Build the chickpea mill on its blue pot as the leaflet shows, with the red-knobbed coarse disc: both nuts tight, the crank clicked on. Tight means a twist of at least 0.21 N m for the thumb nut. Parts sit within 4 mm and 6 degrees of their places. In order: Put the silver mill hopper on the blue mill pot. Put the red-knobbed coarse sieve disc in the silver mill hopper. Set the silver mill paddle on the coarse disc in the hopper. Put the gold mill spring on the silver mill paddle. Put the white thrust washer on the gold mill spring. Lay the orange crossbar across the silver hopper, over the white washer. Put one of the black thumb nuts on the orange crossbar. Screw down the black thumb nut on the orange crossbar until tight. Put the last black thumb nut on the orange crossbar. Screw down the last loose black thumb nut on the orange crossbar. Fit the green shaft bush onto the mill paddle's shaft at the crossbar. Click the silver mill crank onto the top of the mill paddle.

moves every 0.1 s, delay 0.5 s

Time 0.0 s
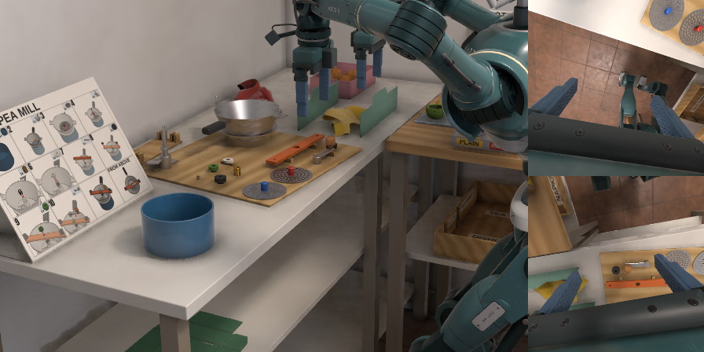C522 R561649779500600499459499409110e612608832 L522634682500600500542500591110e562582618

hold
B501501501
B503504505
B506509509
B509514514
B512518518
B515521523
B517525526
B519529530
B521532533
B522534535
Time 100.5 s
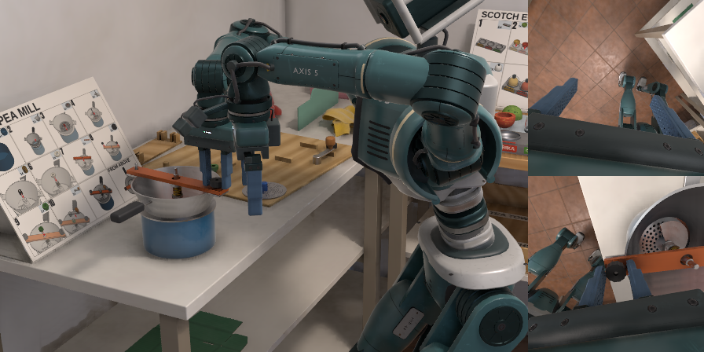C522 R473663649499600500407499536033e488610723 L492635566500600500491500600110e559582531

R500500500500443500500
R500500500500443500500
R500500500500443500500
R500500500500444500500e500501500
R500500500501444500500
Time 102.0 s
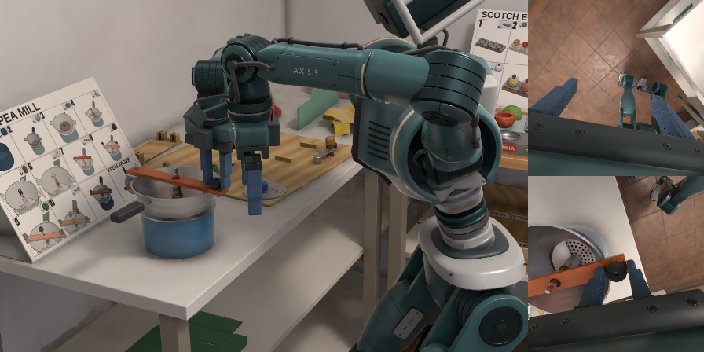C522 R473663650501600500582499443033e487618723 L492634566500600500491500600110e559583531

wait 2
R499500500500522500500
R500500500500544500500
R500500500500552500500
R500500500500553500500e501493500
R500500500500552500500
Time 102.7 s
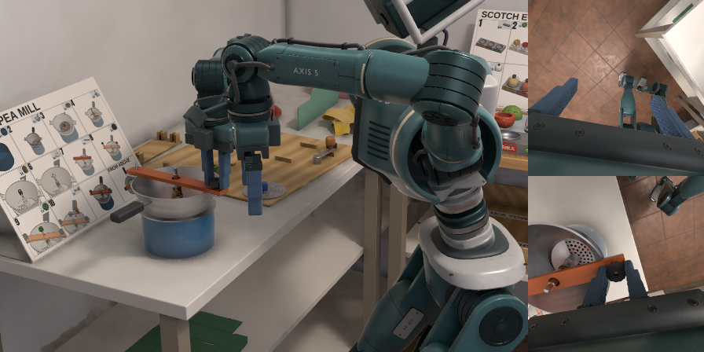C522 R473663650501600499582499443027e487618723 L492634566500600500491500600110e559583531

R500500500500553500500
R500500500500552500500
R500499500500552500500
R500499500500553500500
R500499500500553500500e501493499
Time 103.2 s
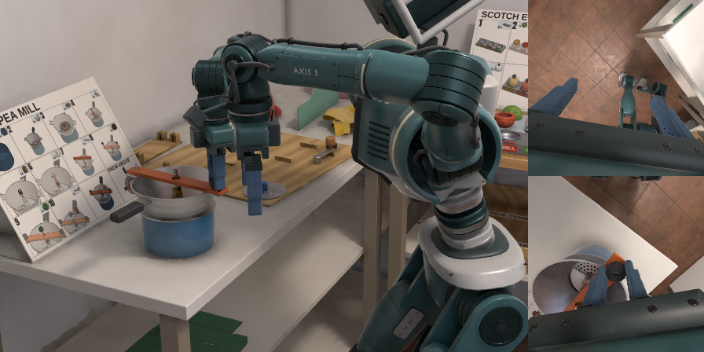C522 R474663649500600499526499403027e487616723 L492634566500600500491500600110e559583531

R500500500500553500500
R500500500500553500500
R500500500500552500500e502492501
R500500500500553500500
R500500500500553500500
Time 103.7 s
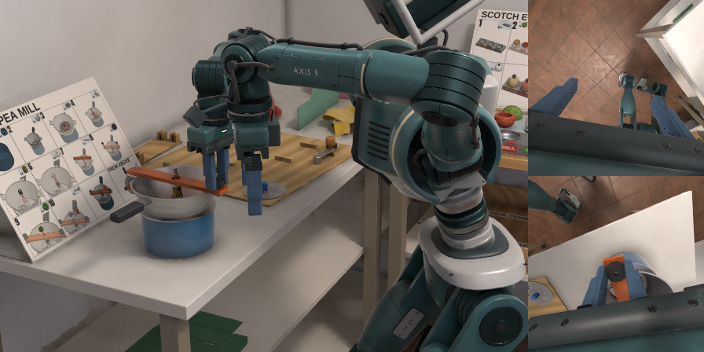C522 R473663649499600499434499425027e487614723 L492635566500600500491500600110e559583531

R500500500500552500500
R500500500500553500500
R500500500500553500500
R500500500500553500500e503489500
R500500500500553500500
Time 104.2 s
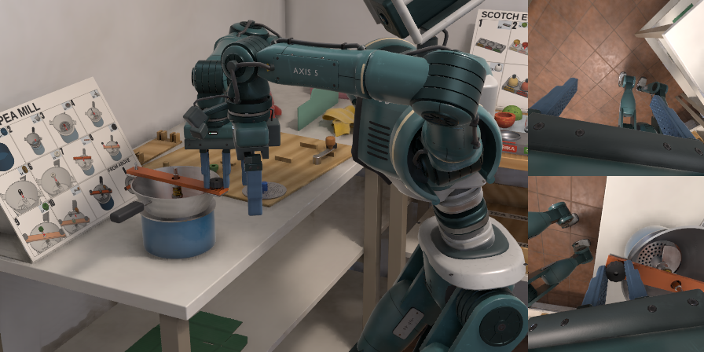C522 R473664649499600500401499514027e488610723 L492635566500600500491500600110e559583531

R500500500500552500500
R500500500500552500500
R500500500500554500500
R500500500500551500500
R501500501500532500500
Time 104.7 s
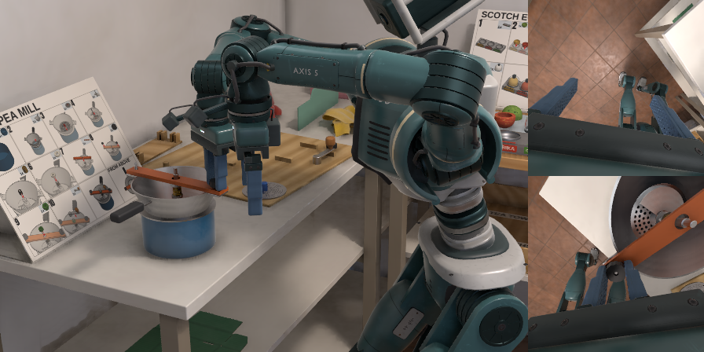C522 R473664649499600501457499590027e489607722 L492634566500600500491500600110e559583531

R500500502500513500500
R500500502
hold
R500500502501504500500
R500500502501518500500
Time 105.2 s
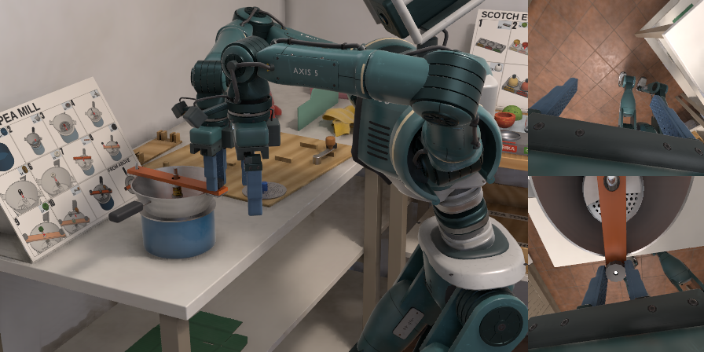C522 R473664649500600501547499588028e490603722 L492635566500600500491500600110e559583531

R499500502501531500500
R499500502500524500500
hold
R500500501
hold
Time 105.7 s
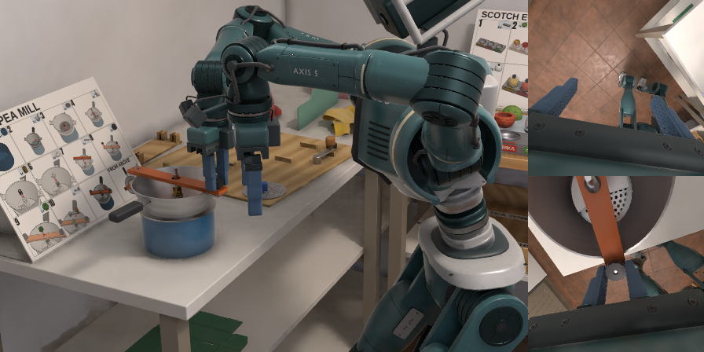C522 R473664649500600501558499581027e490602722 L492635566500600500491500600110e559583531

R500500501501501500514
hold
hold
R500500500500501500500
R500498501
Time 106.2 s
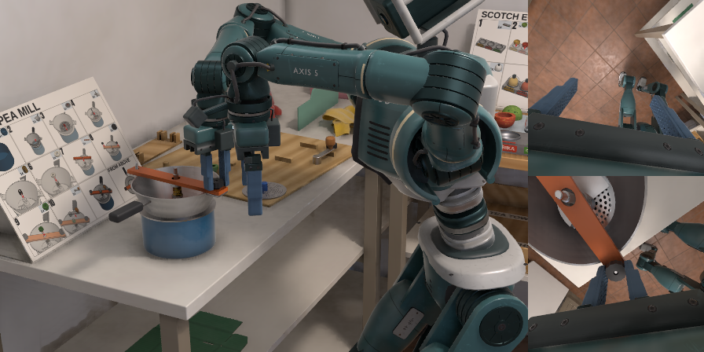C522 R473664649500600500579499561027e491601722 L492635566500600500491500600110e559583531

R501487505500498500500
R503477511500496500500
R506480522500492500500
R509489534500487500505
R510499546500482500500
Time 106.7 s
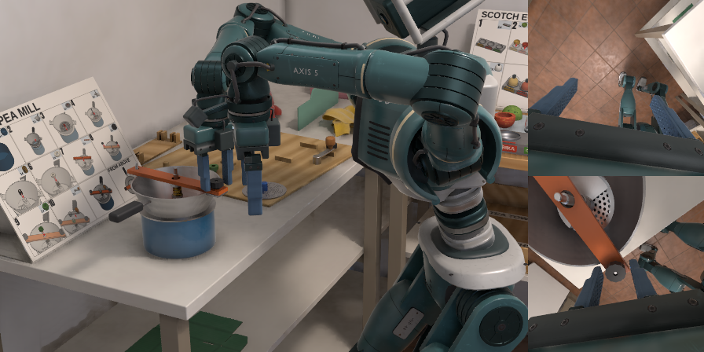C522 R473664649500600501580499560041e491601721 L492634566500600500491500600110e559583531

R512506554500478500497e522509551
R514510559500477499500
R515511559500477499500
R516511559501477500507
R517510558501477500500
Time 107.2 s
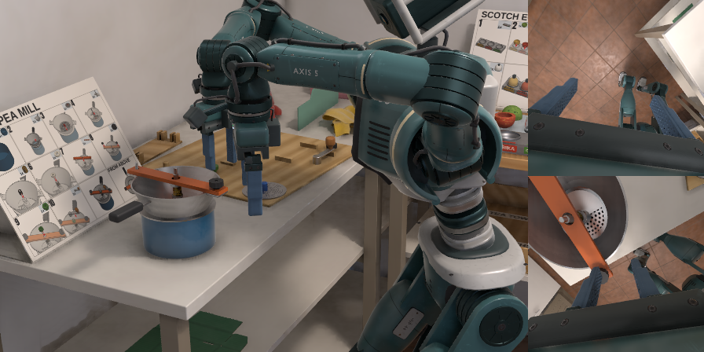C522 R476656661500600501570499572046e494598731 L492635566500600500491500600110e559583531

R519510558501477500500
R521510558501477499500
R523511557501477499500
R524512556501476500500
R526512555500476500500
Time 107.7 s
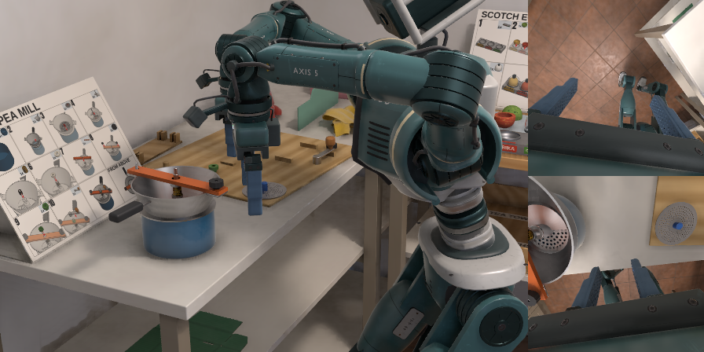C522 R483661693499600500533500594046e509607760 L492634566500600500491500600110e559583531

R527512555500477500500
R528511554501477500500
R529510554501476500500e562530498
R530511552501476499500e559524493
R532512551500476499500e559509488
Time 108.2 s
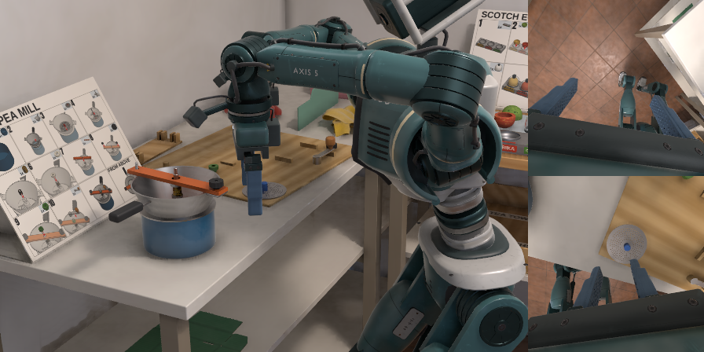C522 R494667723499600500490499599043e538622780 L492634566500600500491500600110e559583531

R534512553501477499500e559491485
R534510554501477500500e557486482
R534509552501477500500
R533509549501477500500
R532510544501479500500
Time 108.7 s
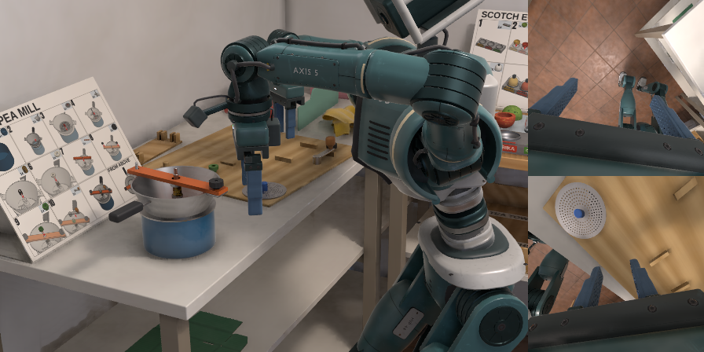C522 R509673752499600500449500586043e573637783 L492634566500600500491500600110e559582531

R528509538501482500500e522502486
R523509532500484500500e515502490
R520508528500486500500e509502493
R516509522501490499500e506503495
R512509515501493500500e504502496
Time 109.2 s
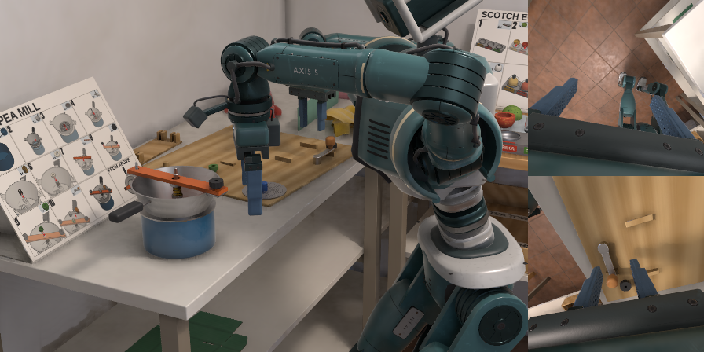C522 R527678780499600500418499557043e600633774 L492634566500600500491500600110e559582531

R507506508500496500500
hold
hold
hold
R500500500
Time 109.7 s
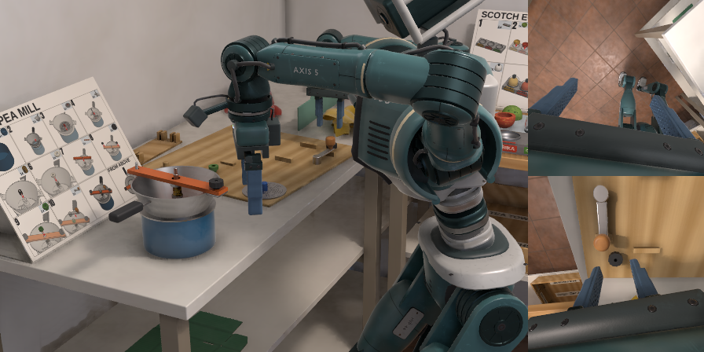C522 R538683795499600500407499536043e608634769 L492634566500600500491500600110e559582531

R500503500
R499515500
R498527499
R498529499500499500500
R499525500e499507500
R500516500
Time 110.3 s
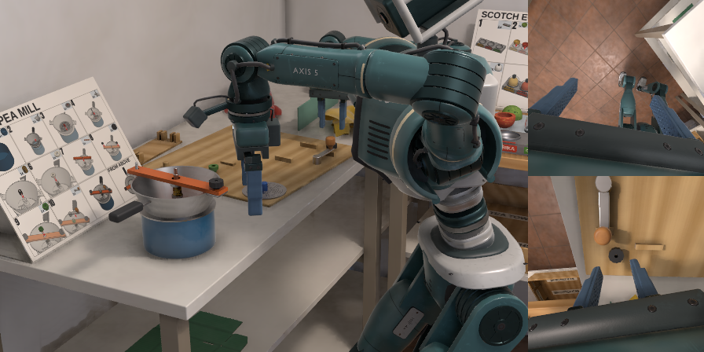C522 R539684796499600500406499533043e609635768 L492635566500600500491500600110e559582531

R500509500
hold
hold
R500500500
R500500500500500500460
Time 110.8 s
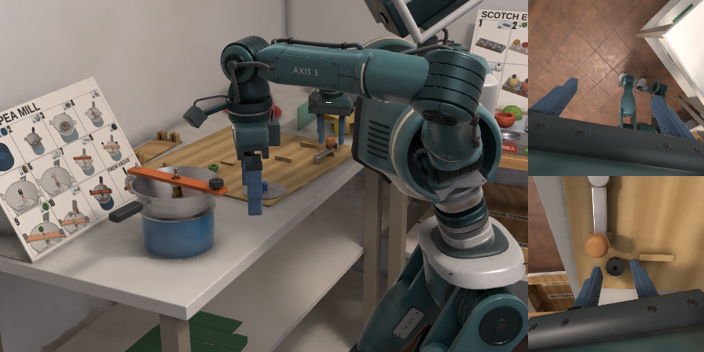C522 R539696796499600500405499533043e608636768 L492635566500600500491500600110e559582531

R500500500500500500460
R500500500500500500460
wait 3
R500500500500500500461
hold
hold
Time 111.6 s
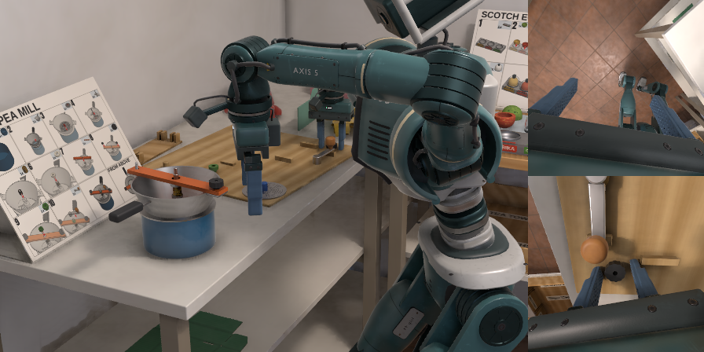C522 R539698796499600500405499533043e608637768 L492634566500600500491500600110e559582531

hold
R500497500
R500491499
R501483499
R501475499e502497499
R500477499
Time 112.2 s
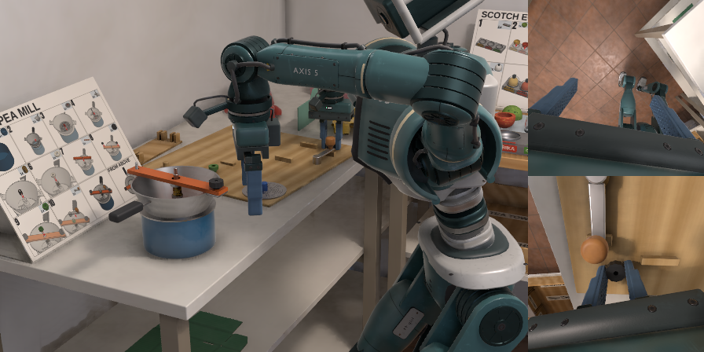C522 R539698796499600500405499533027e608637768 L492634566500600500491500600110e559582531

R500488499
hold
hold
R493488493500497500500
R485477485500494500500
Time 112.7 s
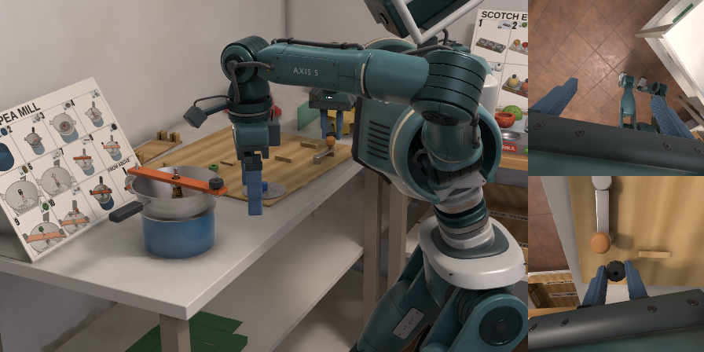C522 R539690795499600500405499533027e609635768 L492635566500600500491500600110e559582531

R475477475500490500500e486496511
R468483468500486500500e478498515
R461487462500483500500e470498519
R459489459500482500500e465498520
R458488457500481500500e457496521
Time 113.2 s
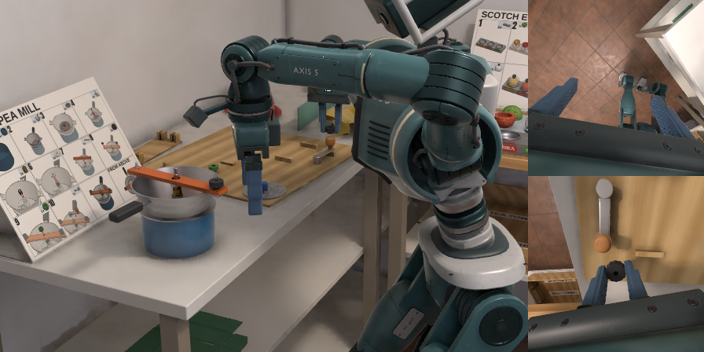C522 R537685793499600500405499530027e608634768 L493634566500600500491500600110e559582531

R457487457499481500500e453494520
R459489459499482500500e448495516
R459489459500482500500e444493513
R458490459500481500500
R456490458499481501500
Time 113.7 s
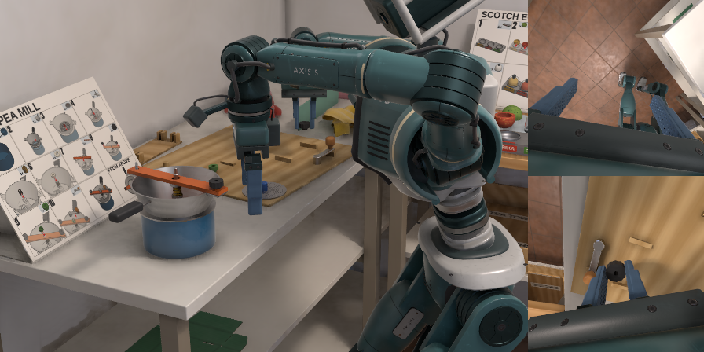C522 R518676774499600501400499501027e595633776 L492634566500600500491500600110e559582531

R456490459499482501500
R456491459500482500500
R457491458500481500500
R457491457500481501500
R456489456499481501500e442489475
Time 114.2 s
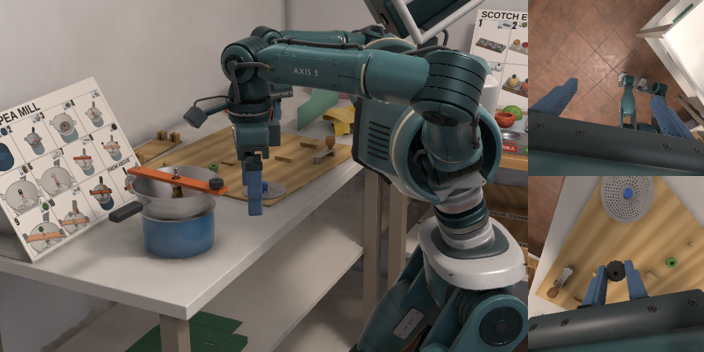C522 R496670751500600500406500467027e565629784 L492635566500600500491500600110e559583531

R456488457500482501500e446487471
R458488459500482501500
R459489459500481500500
R459491458500481500500
R458492456500482501500
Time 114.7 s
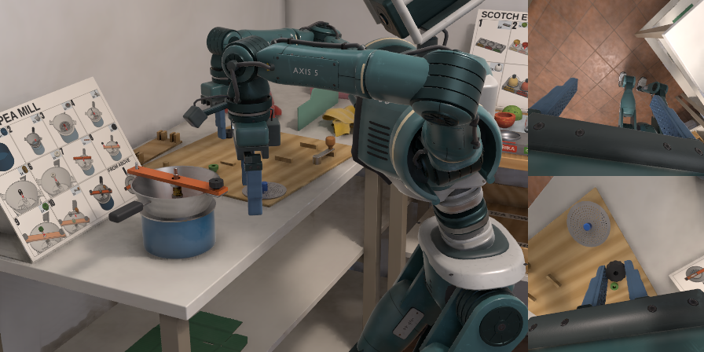C522 R473665727500600500423500436027e532624778 L492634566500600500491500600110e559582531

R460492458499483501500
R463492463499484501500
R466493468500485501500
R470494472500487501500
R475497476500489501500
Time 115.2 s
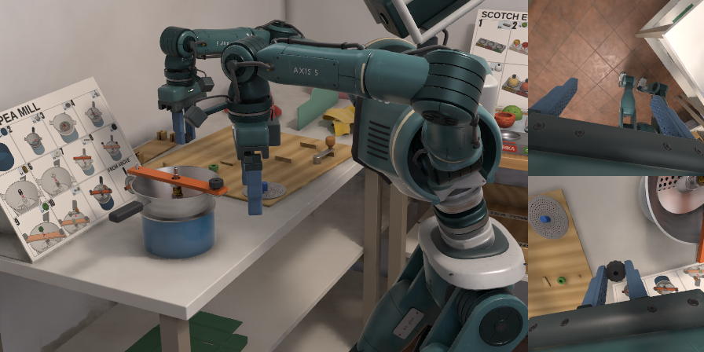C522 R451659704501600500449500414027e505619758 L492634566500600500491500600110e559582531

R480500480500491501500
R485503485500494501500
R488504489500495501500
R493503495
hold
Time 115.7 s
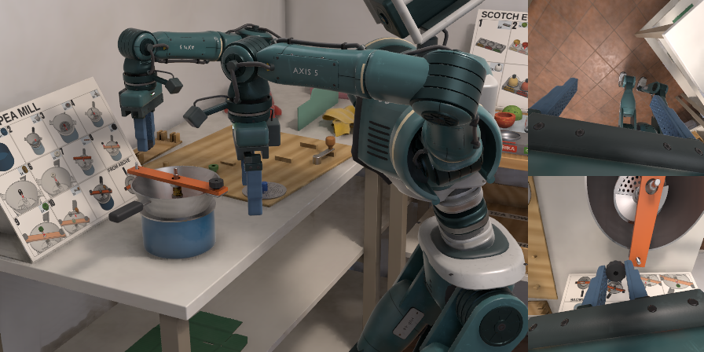C522 R433656685501600499475499403027e490616734 L492634566500600500491500600110e559582531

hold
hold
R506503499
R511505497
R508505498
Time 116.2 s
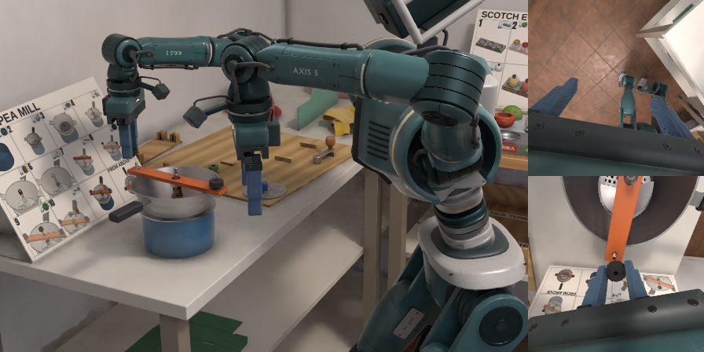C522 R427657678500600499484499401027e487616722 L492635566500600500491500600110e559582531

R502504499500499500500
R499505500500492499500
R499505500500485500500
R500505500500482500500
R501504500500481500500
